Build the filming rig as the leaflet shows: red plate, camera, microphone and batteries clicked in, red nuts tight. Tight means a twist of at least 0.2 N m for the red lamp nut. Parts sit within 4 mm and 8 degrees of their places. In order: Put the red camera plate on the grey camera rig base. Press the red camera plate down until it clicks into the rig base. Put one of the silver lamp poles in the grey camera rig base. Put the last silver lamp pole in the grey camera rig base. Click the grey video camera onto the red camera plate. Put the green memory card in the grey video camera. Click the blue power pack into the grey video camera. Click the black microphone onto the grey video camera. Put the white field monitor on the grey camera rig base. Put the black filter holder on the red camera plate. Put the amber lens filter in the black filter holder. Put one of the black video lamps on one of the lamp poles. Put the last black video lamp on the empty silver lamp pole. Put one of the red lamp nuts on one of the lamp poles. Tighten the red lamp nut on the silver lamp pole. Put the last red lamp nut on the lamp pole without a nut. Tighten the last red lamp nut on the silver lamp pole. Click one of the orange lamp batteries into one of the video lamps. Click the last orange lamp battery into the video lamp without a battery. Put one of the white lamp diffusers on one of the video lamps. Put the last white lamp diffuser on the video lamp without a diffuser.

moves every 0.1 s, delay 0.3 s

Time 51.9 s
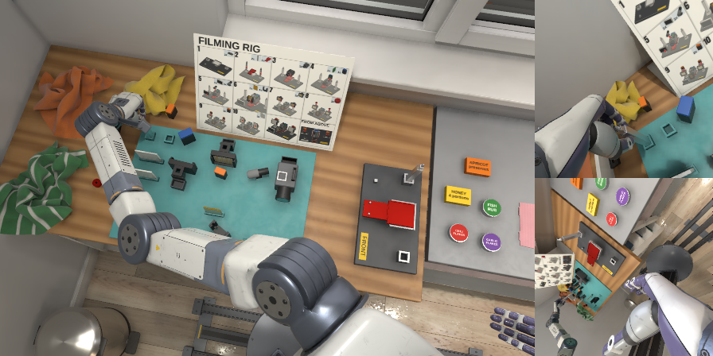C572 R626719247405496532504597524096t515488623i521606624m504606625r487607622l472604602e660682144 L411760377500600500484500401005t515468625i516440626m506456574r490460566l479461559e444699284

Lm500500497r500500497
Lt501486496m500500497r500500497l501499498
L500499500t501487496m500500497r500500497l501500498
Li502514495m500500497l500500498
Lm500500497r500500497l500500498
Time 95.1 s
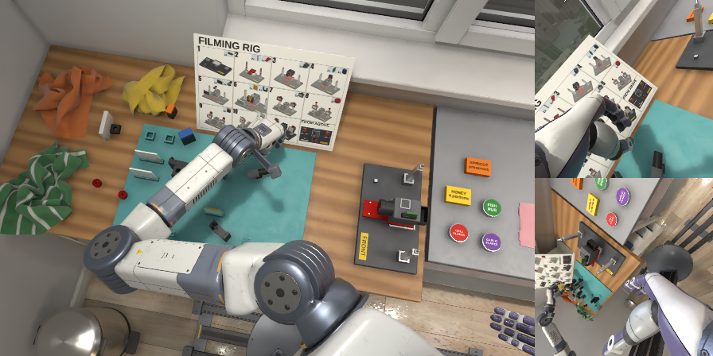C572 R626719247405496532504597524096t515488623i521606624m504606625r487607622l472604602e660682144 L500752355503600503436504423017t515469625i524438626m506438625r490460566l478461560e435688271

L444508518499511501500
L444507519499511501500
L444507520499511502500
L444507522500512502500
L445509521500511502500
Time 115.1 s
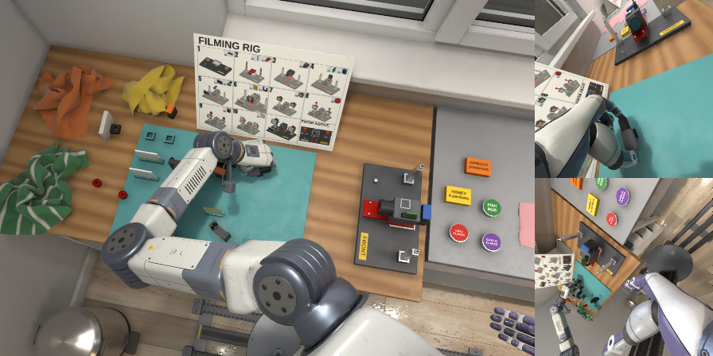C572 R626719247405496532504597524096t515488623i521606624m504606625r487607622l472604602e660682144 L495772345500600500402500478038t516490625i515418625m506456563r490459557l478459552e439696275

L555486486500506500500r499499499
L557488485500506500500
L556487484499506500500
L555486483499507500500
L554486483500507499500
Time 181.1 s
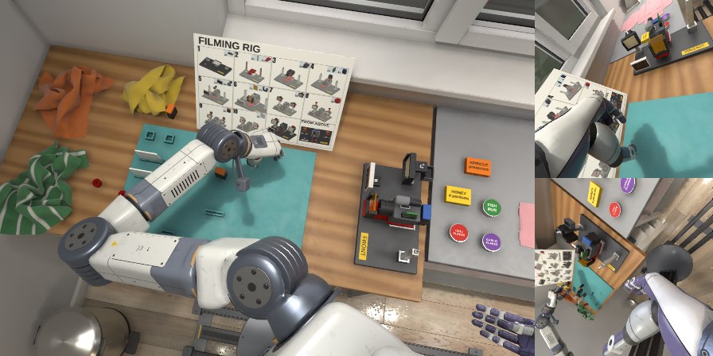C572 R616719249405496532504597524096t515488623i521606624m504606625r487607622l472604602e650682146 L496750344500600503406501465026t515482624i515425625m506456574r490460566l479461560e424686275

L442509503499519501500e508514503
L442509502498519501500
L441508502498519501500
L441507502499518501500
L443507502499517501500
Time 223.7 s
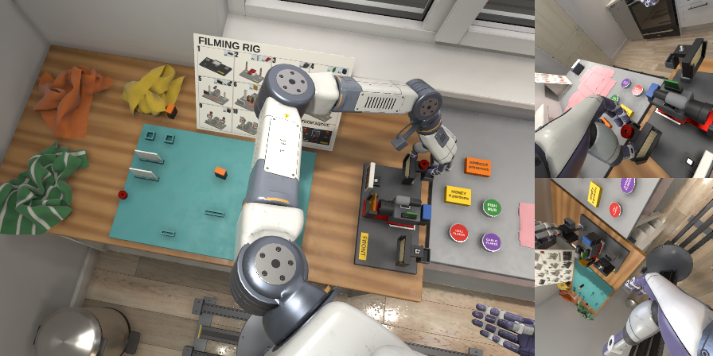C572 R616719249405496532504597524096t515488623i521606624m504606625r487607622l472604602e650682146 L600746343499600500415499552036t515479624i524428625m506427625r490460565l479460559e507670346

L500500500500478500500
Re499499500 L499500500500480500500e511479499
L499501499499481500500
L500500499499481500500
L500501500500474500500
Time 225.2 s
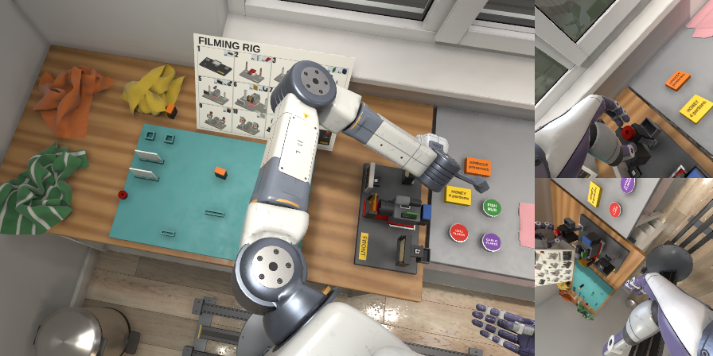C572 R616719249405496532504597524096t515488623i521606624m504606625r487607622l472604602e650682146 L601746343501600499469500405036t515479624i524428625m506427625r490460566l479461560e519669345

L499501498500464502500
hold
hold
hold
L501500499t500495500i500505500m500505500
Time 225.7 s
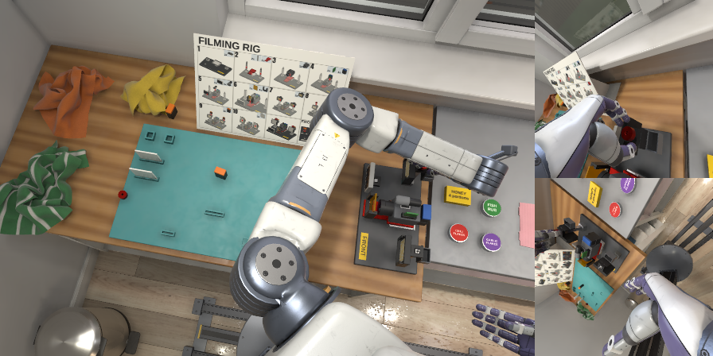C572 R616719249405496532504597524096t515488623i521606624m504606625r487607622l472604602e650682146 L601746342500600500553500415036t515479624i524428625m506427625r490460566l479461560e536677337

L502501499500501500500
L502501500500502500500i500505500m500505500
L501501500500503500500t500496500i500505500m500505500
L500500500500506500500t500496500i500505500m500505500e497495503
L500500500500510500500t500496500i500505500m500505500
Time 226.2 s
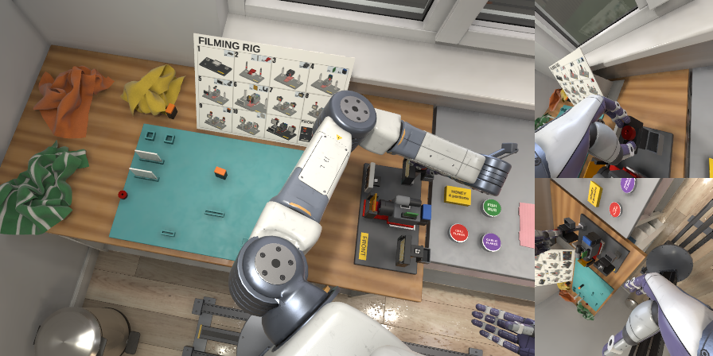C572 R616719249405496532504597524096t515488623i521606624m504606625r487607622l472604602e650682146 L601747342500600500555500416029t515476624i524431625m506431625r490460566l479461560e537678336

L500500500500520500500t500496500i500505500m500505500
L499500500499530500500t500499500i500501500m500501500
L499500500499544500500t501492498i499504499m500503498r500500499l500500499e469484517
L499500501500554500500t501484495i498507497m500506496r500500497l501500497
L499500500500560500500t501480493i498509497m500509496e456480518
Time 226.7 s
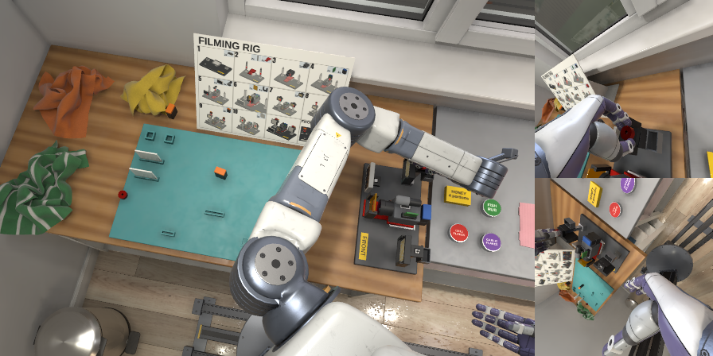C572 R616719249405496532504597524096t515488623i521606624m504606625r487607622l472604602e650682146 L601747342500600500537501407019t515472625i524438626m506438626r490460566l479461560e533675339

L499500500500561499500r500500497l501499497
L500499500499561499500t501481494i499511497m500510497r500500497l501500497e456480512
L500499500499561499500
L500499500499556500500r500500497l500500498e474477506
L500500500499551500500
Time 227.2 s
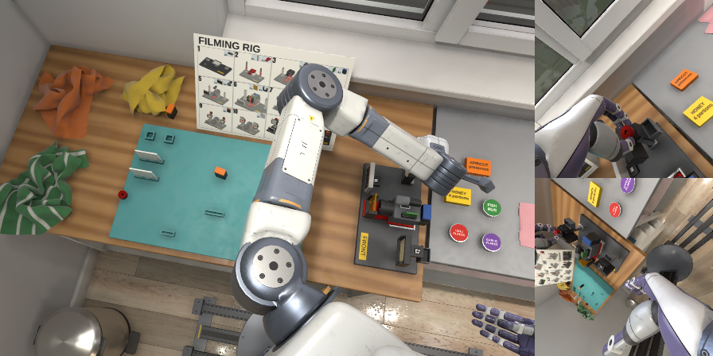C572 R616719249405496532504597524096t515488623i521606624m504606625r487607622l472604602e650682146 L601747342499600500459500409017t516469624i523437625m506438625r490460563l479461557e517668345

L500500500499543499500t500481494r499499497l500500498e502471502
L500500501499533499500
L500500501500524499500m499509496l500499498
Re501500500 L500500501500519500500e512483499
Re501501500 L500500501500518500500t502480494i498509497r500499499e505496499
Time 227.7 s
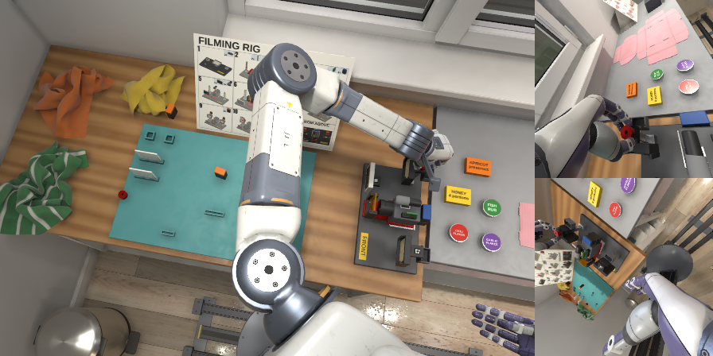C572 R616719249405496532504597524096t515488623i521606624m504606625r487607622l472604602e650682146 L601747342499600500403499475017t516470624i525438626m506439625r490460559l479461553e507657348

L501500501500518500500
L501500500500520500500r500499499l500499499e489527501
L500500500500525500500e484540499
L499500500500531500500e489546497
L499499500500535500500r500499499e499543494
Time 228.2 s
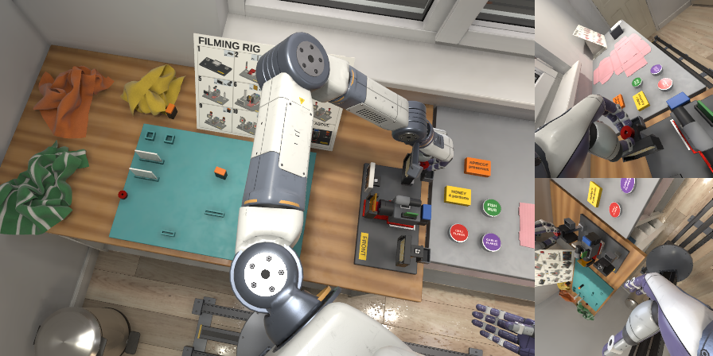C572 R616719249405496532504597524096t515488623i521606624m504606625r487607622l472604602e650682146 L601747342500600500401500513016t515470624i524439626m506439625r490459557l479460552e509654348

L500500500500541500500
L500500500500550500500
L501500500500558500500
L501500500500562500500
L501500500500562500500
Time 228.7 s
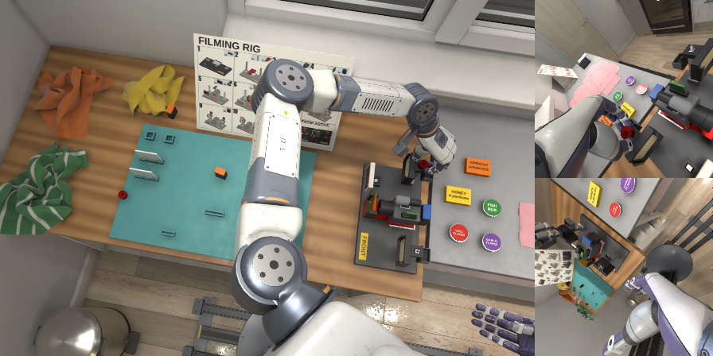C572 R616719249405496532504597524096t515488623i521606624m504606625r487607622l472604602e650682146 L601747342499600501418499557016t515470624i524438626m506439625r490458556l478459551e508670346

L501500499500562501500e566497474
L500500499501562501500
L500499500501562501500e558491470
L500500501501561501500
L500499502502561501500
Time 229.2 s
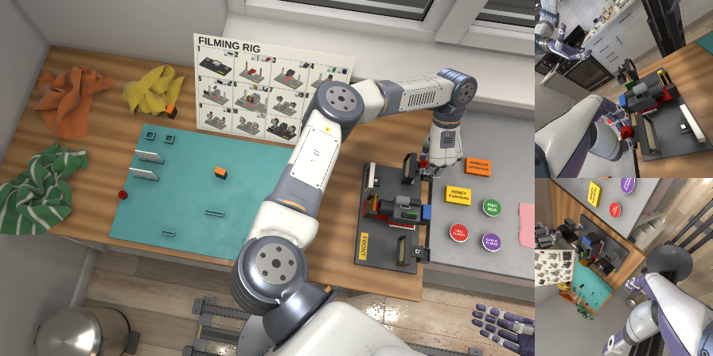C572 R616719249405496532504597524096t515488623i521606624m504606625r487607622l472604602e650682146 L601747342501600499502501600016t515470624i524438626m506439625r490457556l478459551e534675338

L500500502502550501500
L500499502502528501500
Lt500481493i498510496
hold
hold
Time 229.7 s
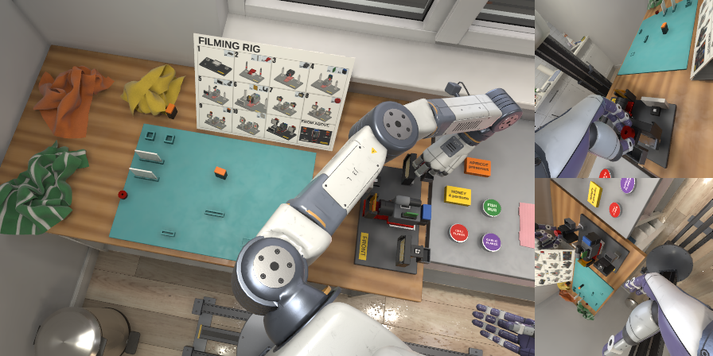C572 R616719249405496532504597524096t515488623i521606624m504606625r487607622l472604602e650682146 L601747342501600499584500555016t515470624i524438626m506439625r490457556l478459551e553672328

hold
hold
L500499500500501500500
hold
hold
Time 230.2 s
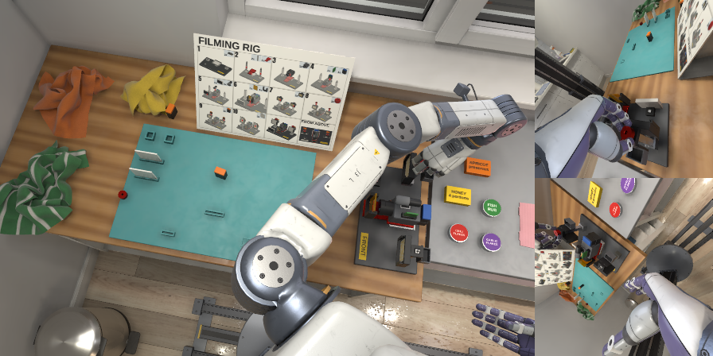C572 R616719249405496532504597524096t515488623i521606624m504606625r487607622l472604602e650682146 L601747342500600500588500548016t514470624i524439625m506439625r490457556l478459551e554672327

L500498500500499500500t501485496i498507498m500506498
L500498500500497500500t500495499i499502499m500502499
L499499500500492500500t500501500i500499500m500499500
L499500500500485500500t500503500i501497500m500497500e497499502
L499500500500469500500t500505500i500495500m500495500
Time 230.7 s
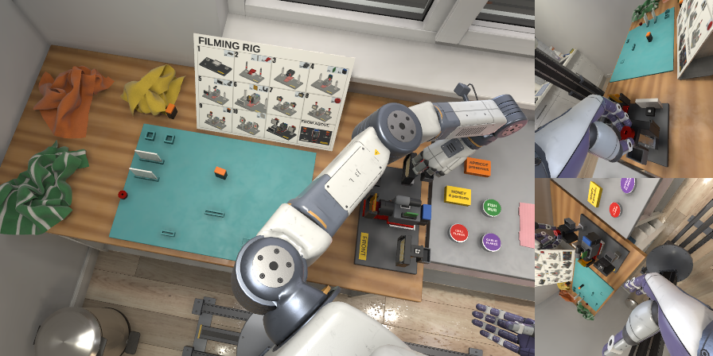C572 R616719249405496532504597524096t515488623i521606624m504606625r487607622l472604602e650682146 L601747342500600500588500548017t514470624i524438625m506438625r490457556l478459551e554672327

L500499500501454500500t501509500i500490500m500490500r500500503l500500503
L500501500500444500500t501506500i500492500m500492500r500501503l500501503
L500500501500441499500t501503500r500502507l501502506e457502529
L499500501500441499500i500499500m501499500r500501504l500501503
L499499500500442499500
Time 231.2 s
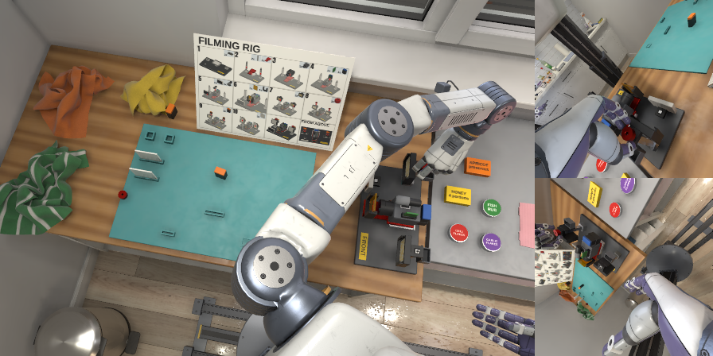C572 R616719249405496532504597524096t515488623i521606624m504606625r487607622l472604602e650682146 L601746342499600501557500582033t515478624i524430625m506430626r490458557l478459552e551672329

L500500499500441499500r500500502l500500502e436500524
L500499500500441499500
L500500500500441499500r500500502e441491515
L500499499500443499500r500500502l501500502
L500499499500451498500e464479509
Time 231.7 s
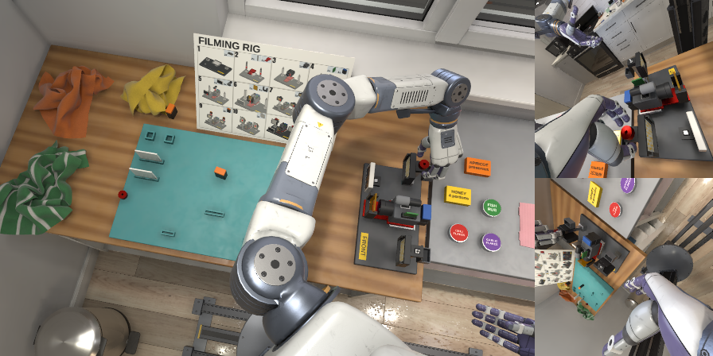C572 R616719249405496532504597524096t515488623i521606624m504606625r487607622l472604602e650682146 L601747342499600501464499593037t515479624i524428625m507427626r490459563l478460557e526673342

L500499499500460498500
L500500499500466499500r500501501e489474505
L500500499500469499500
L500500499500472499500e505471502
Re500500500 L500500499500475500500
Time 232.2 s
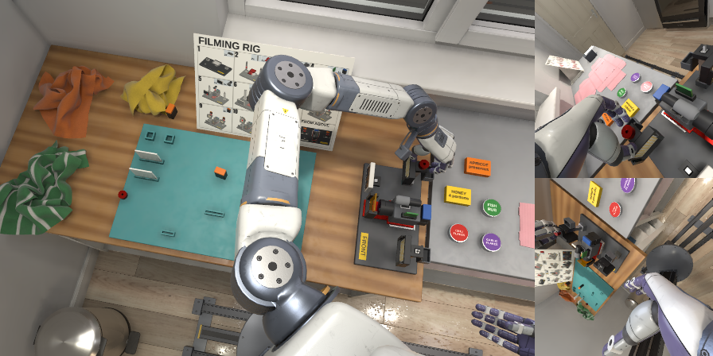C572 R616719249405496532504597524096t515488623i521606624m504606625r487607622l472604602e650682146 L601746342499600501407499537037t515479624i524428625m507427626r490459565l479460559e506666347

L500500498499476500500e503487501
Re500504499 L499501499499476500500
L501498500500473500500
L501500500500464500500
L500502500501456500500
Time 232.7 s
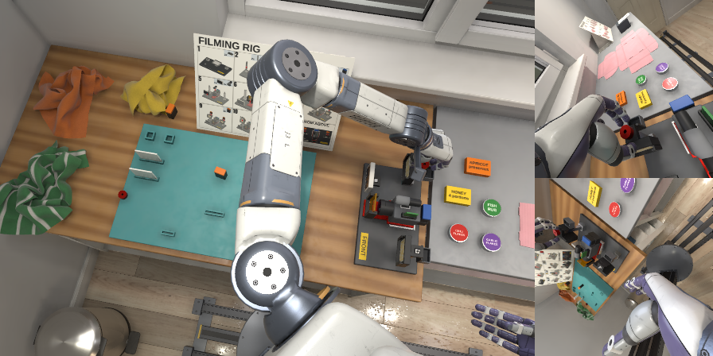C572 R616719249405496532504597524096t515488623i521606624m504606625r487607622l472604602e650683146 L601747342499600500400499494037t515479624i524428625m507427626r490460566l479460559e507656348

L501499501501449499500
L501499501501445500500e526522494
L501501500500441500500
L501501499501441500500e544518489
L500501499500441501500
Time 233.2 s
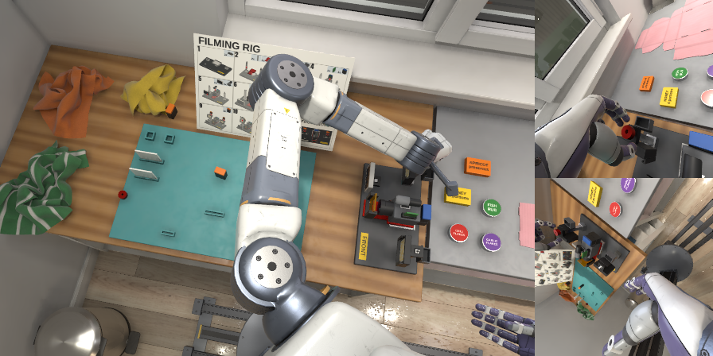C572 R616719249405496532504597524096t515488623i521606624m504606625r487607622l472604602e650682146 L601746342500600500425500433037t515479624i524428625m507427626r490460566l479460559e506666347

L500500500500441501500
L499500499500440501500e545519479
L499500499500444501500
L500500498500461502500
L500501498499481502500
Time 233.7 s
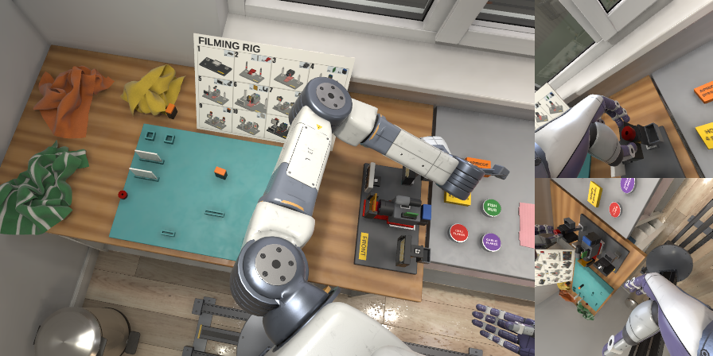C572 R616719249405496532504597524096t515488623i521606624m504606625r487607622l472604602e650682146 L601746342501600500514500401037t515479624i524428625m507427626r490460566l479460559e525675342

hold
hold
hold
hold
hold
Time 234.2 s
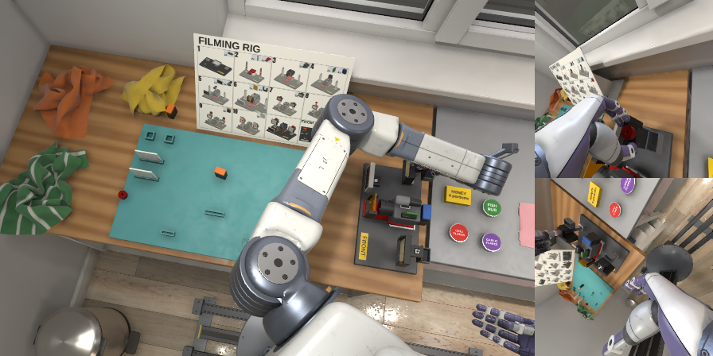C572 R616719249405496532504597524096t515488623i521606624m504606625r487607622l472604602e650682146 L601746342500600500555500417037t515479624i524428625m507427626r490460566l479460559e536680336

L501501500
hold
hold
hold
Lt500495500i500504500m500505500
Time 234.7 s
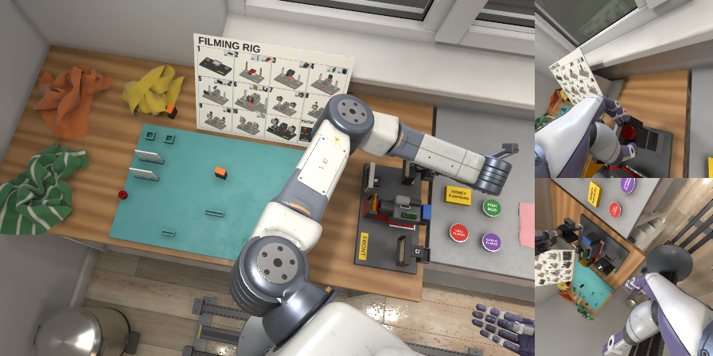C572 R616719249405496532504597524096t515488623i521606624m504606625r487607622l472604602e650682146 L601747342500600500555500416037t515479624i524428625m507427626r490460566l479460559e536680336

L501501501500501500500i500505500m500506500
L501501501500502500500m500506500
L501501501500503500500t500496500i500505500m500506500
L500500500500505500500t500496500i500505500m500506500
L500500500500510500500t500496500i500505500m500506500
L500500500500520499500t500496500i500505500m500501499
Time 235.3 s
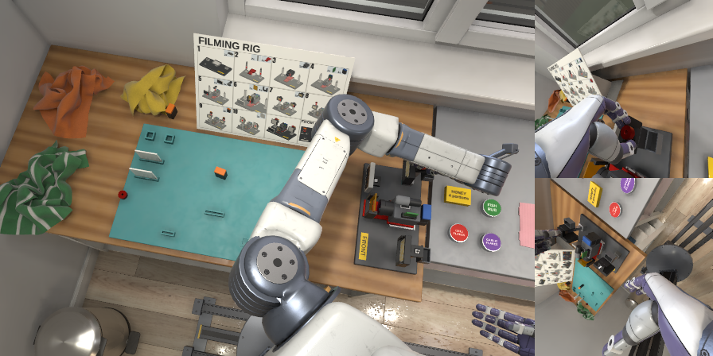C572 R616719249405496532504597524096t515488623i521606624m504606625r487607622l472604602e650682146 L601747342499600500553500415025t515474624i524433625m507434626r490460566l479460559e536680336

L500500501500531499500t499501500i500505500e480488513
L499500501500544500500t499498500i499501500m500503499
L499500500500554500500t500491497i499503498m499507498r500500499l500500499e462480519
L499500500500559500500t501482495i499505498m499510497r500500497l500500497
L500500500500561500500t502478493i499508497m499510496e453479516
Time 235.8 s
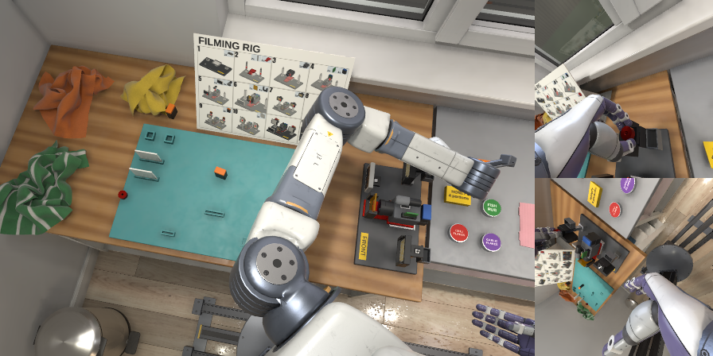C572 R616719249405496532504597524096t515488623i521606624m504606625r487607622l472604602e650682146 L602747342500600500525500403020t515473625i524439626m507437625r490460566l479460559e532678338

L500499500500561500500t501480493r500500497
L500499500499560499500t500480494i498509497m500510496r500500497l501499498e462479509
L499500500499555499500t499481494l501499498
L499500500499550499500r500500497l501499498
L500500500499544500500r500500497l500500498e499474503
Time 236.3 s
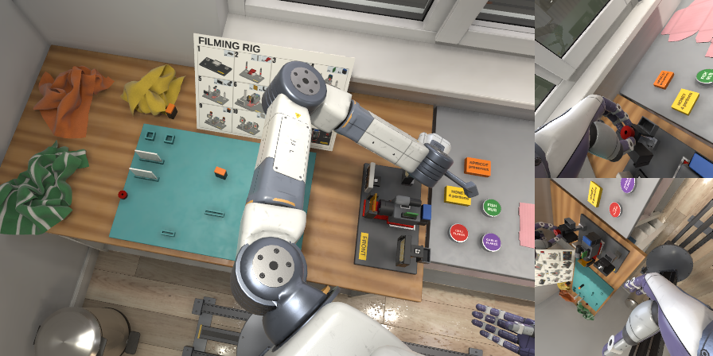C572 R616719249405496532504597524096t515488623i521606624m504606625r487607622l472604602e650682146 L601747342499600501433499426016t517470624i524439625m506439625r490460563l479460557e513669346

L501500501499534499500
L501500501499526499500r500499498l500500498
L500500501500521500500
L500500502500521500500e504496500
L501500501500521500500t499481493r499499499l500499499
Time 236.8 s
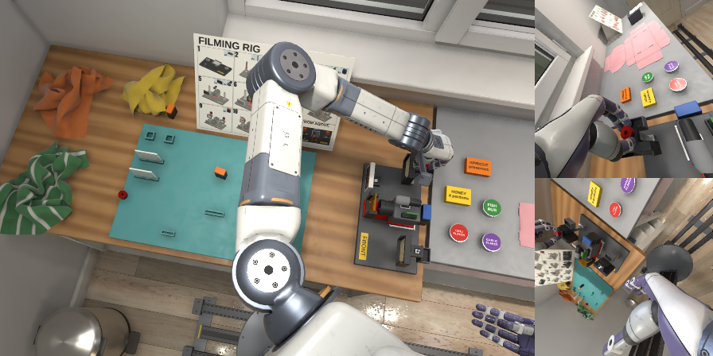C572 R616719249405496532504597524096t515488623i521606624m504606625r487607622l472604602e650682146 L601747342500600500401500489016t517470624i524439625m506439625r490460559l479460553e506658348

L501500501500525500500e490533498
L500500500500530500500e491542496
L499500501500535500500t498481494r500499499e499542494
L499499500500540500500e510539492
L500499500500548500500
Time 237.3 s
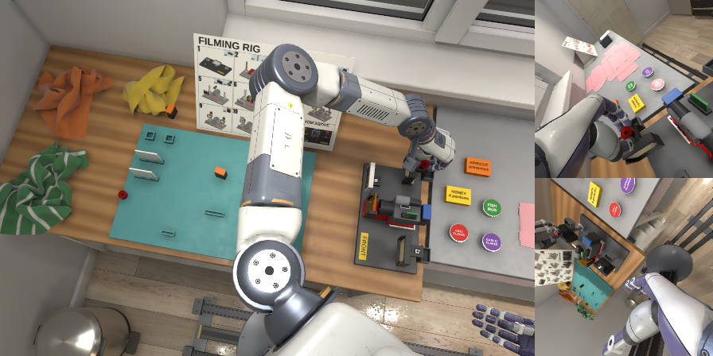C572 R616718249405496532504597524096t515488623i521606624m504606625r487607622l472604602e650683146 L602747342499600500403499526016t516470624i524439625m506439625r490459557l478458552e507659348

L501500500500555500500
L501500500500560500500
L501500500500561500500
L501500500500562501500e568495475
L501500500501562501500
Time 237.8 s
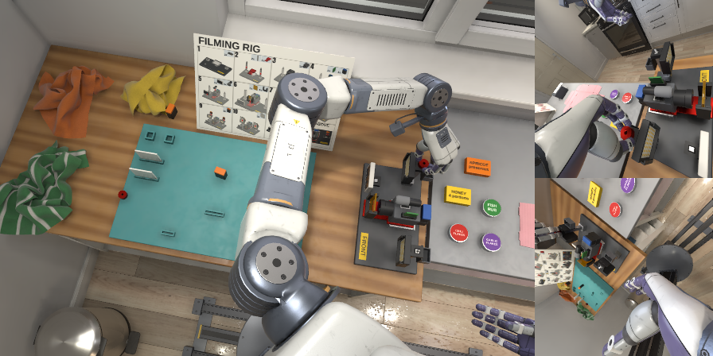C572 R616719249405496532504597524096t515488623i521606624m504606625r487607622l472604602e650682146 L601747342500600500448500585016t515470624i524439625m506439625r490458556l478458551e514676344

L501500500502562501500e561490470
L501500500502562501500
L501499501502562501500
L500499502501555501500
L500500502501536501500
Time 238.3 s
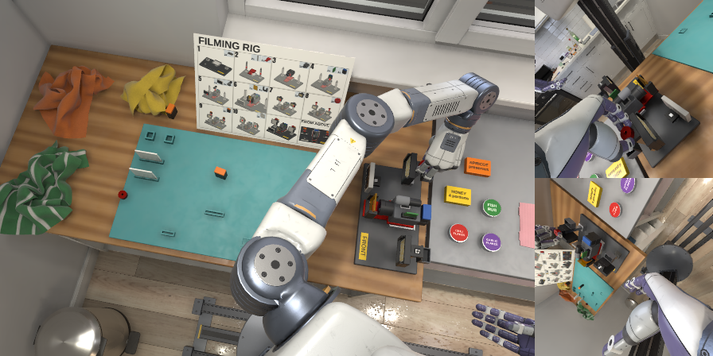C572 R616719249405496532504597524096t515488623i521606624m504606625r487607622l472604602e650682146 L601747342501600499554500584016t515470624i524439625m506439625r490458556l478458551e548674331

Le505494496
hold
hold
L501500501501500500500
Lt500486496i499506498m500507497
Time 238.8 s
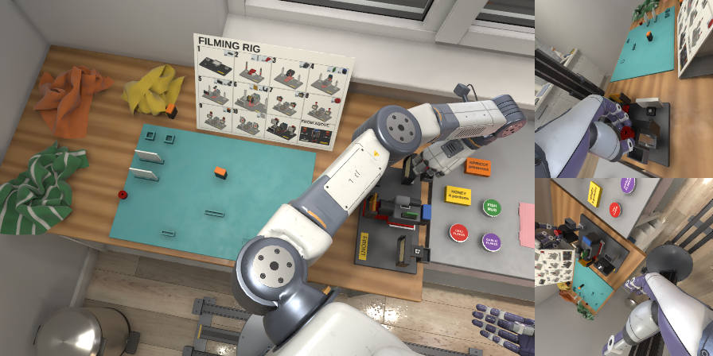C572 R616718249405496532504597524096t515488623i521606624m504606625r487607622l472604602e650682146 L601747342500600499588501548016t515470624i524439625m506439625r490458556l478458551e554673326

L500499500501499500500t500496499i500502499m500502499
L500499500500497500500t500501500i500499500m500499500
L500499501500492500500t500503500i500497500m500497500
L500500501500484500500t500505500i500495500m500494500r500500501
L500500500501467500500t500509500i500490500m500489500r500501502l500502504
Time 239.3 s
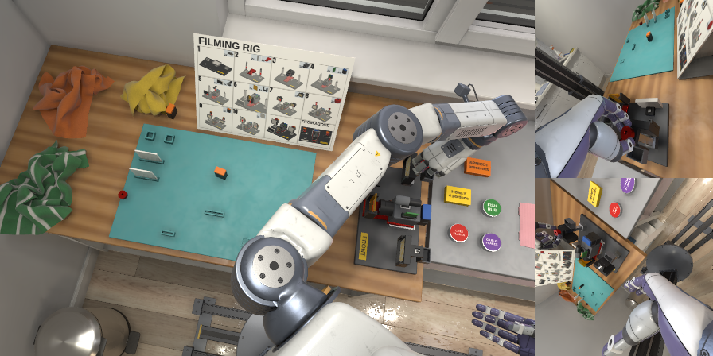C572 R616719249405496532504597524096t515488623i521606624m504606625r487607622l472604602e650682146 L601747342500600500588500548018t515471624i524438625m506438626r490458556l478458551e555672326

L500500500500453500500t500506500m500492500r500501506l500501503
L499500501500443500500t500503500r500501504l501503504e464504523
L499500501500442499500l501502503
L499500501500441499500t500499500r500500502l501501503
L499500500500441499500r500500502e439502529
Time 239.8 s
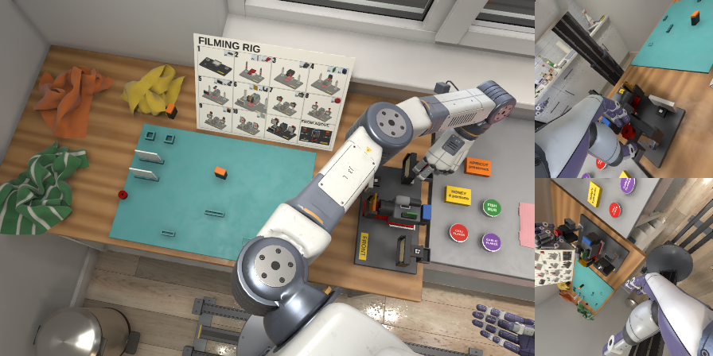C572 R616719249405496532504597524096t515488623i521606624m504606625r487607622l472604602e650682146 L602747342499600500547500588037t515480624i524428625m506427626r490459561l478460555e548675331

L499500499500440499500r500500502
L500500499500441499500r500500502l500500502
L500500499499441499500r500500502e441493515
L500499500499443498500r500500502
L500499499500451498500e463480509
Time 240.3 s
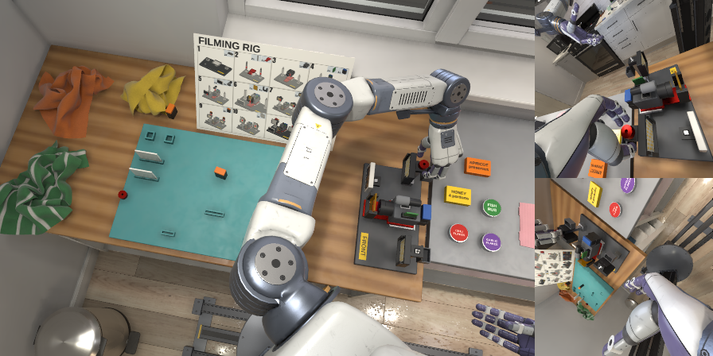C572 R616719249405496532504597524096t515488623i521606624m504606625r487607622l472604602e650682146 L601747342499600501462498592036t515479624i524427625m506427626r490459564l479461558e526675341

L500499498500460499500e479473507
L500499499500466499500e496462507
L500500500500469500500
L500500500500472500500
L500500499500475500500
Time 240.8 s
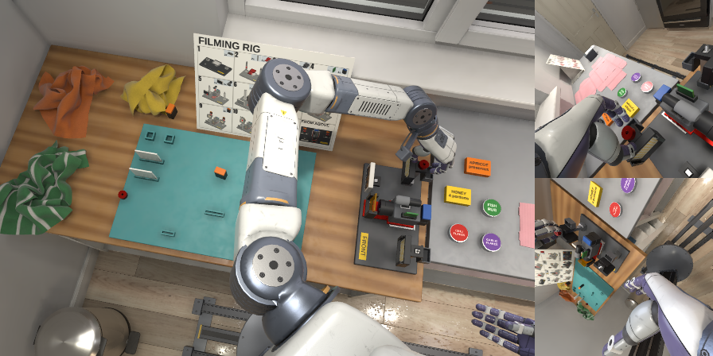C572 R616718249405496532504597524096t515488623i521606624m504606625r487607622l472604602e650682146 L601747342499600500407499536036t515479624i524427625m506427626r490459566l479461559e506668346

L499500499500476500500
L500500499500476499500
L500500500500471500500
L500501501500463500500
L501500501500456500500
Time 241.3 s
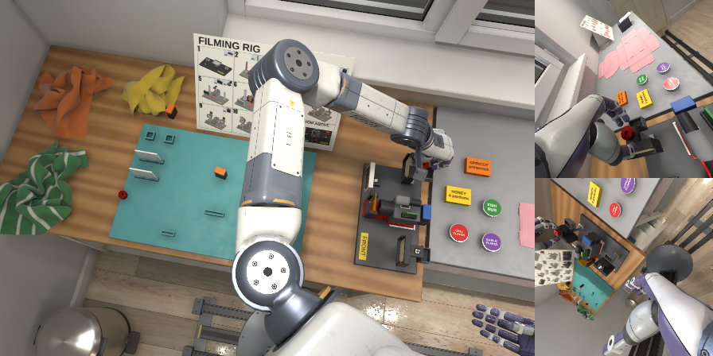C572 R616719249405496532504597524096t515488623i521606624m504606625r487607622l472604602e650682146 L601747342499600500401499489036t515479624i524427625m506427626r490459566l479461559e506657348

L501500501501450499500e516523495
L502500500501445499500
L501500500501442500500e538518491
L501500500500441501500
L501500500500441501500
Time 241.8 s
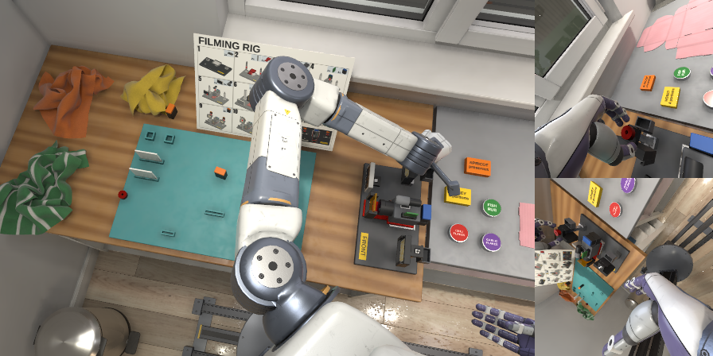C572 R616718249405496532504597524096t515488623i521606624m504606625r487607622l472604602e650682146 L601747342500600500427500431036t515479624i524427625m506427626r490459566l479461559e507667347

L500501499500441501500e546519482
L500501499500441501500
L500500499500445501500
L500500498500462501500
hold
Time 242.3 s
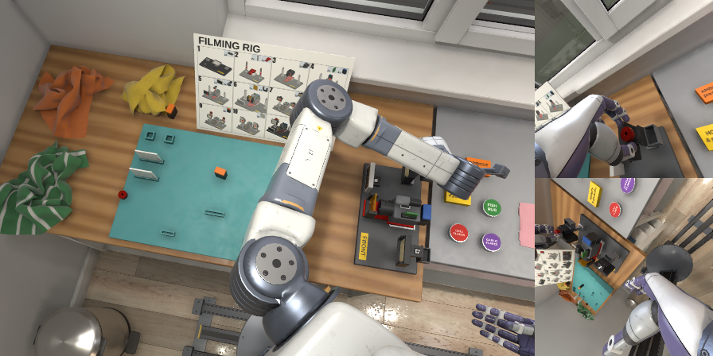C572 R616719249405496532504597524096t515488623i521606624m504606625r487607622l472604602e650682146 L601747343501600500515500401036t515479624i524427625m506427626r490459566l479461559e525676341

L499500500500496501500
hold
hold
L500501500500501500500t500495500i500504500m500506500
L500502499500502500500
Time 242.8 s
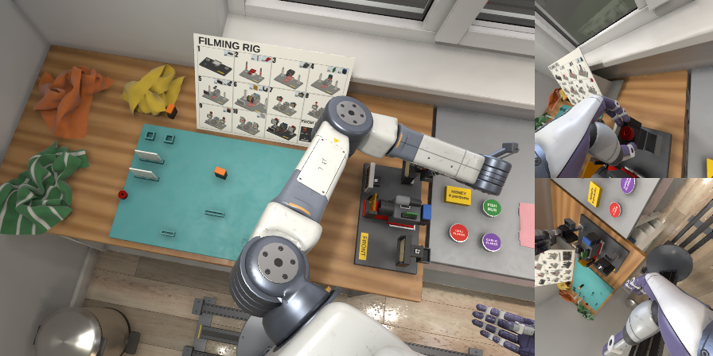C572 R616719249405496532504597524096t515488623i521606624m504606625r487607622l472604602e650682146 L601747342500600500555500417036t515479624i524427625m506427626r490459566l479461559e536681335

Lt500495500i500504500m500506499
L499501500500503500500t500496500i500504500m500506499
L499500500500506500500t500496500i500504500m500505500e498495503
L500500500500510500500t500496500i500504500m500504500
L501500500500520500500t500501500i500504500m500499500
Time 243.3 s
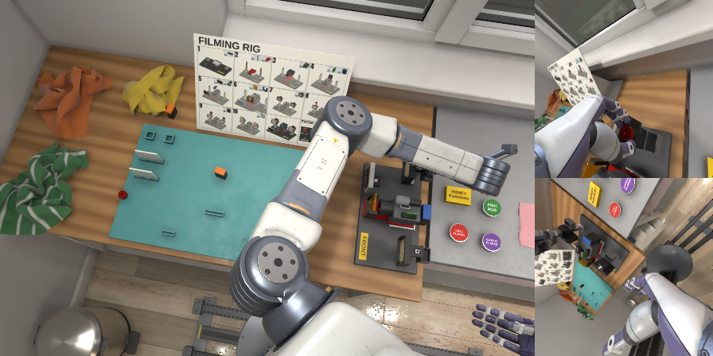C572 R616719249405496532504597524096t515488623i521606624m504606625r487607622l472604602e650682146 L601747342500600500554500416025t515473624i524432625m506435625r490459566l479461559e536682335

L500500500500530500500i500504500m500499500
L500500501500544500500i500504500e470484517
L500500500499554500500i500504500
L499500500499559500500i500505500
L499499500500561500500i500505500e453479516
